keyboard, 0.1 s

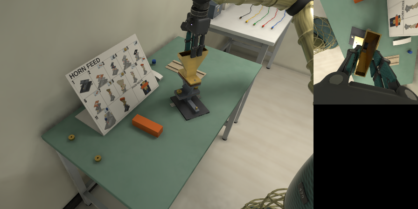R 160 484 815, 0 100 0, -42 0 91, 35. Base. Camera 781, 1 70 71, 100 -1 0

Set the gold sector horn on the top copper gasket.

> a1 f2 x11
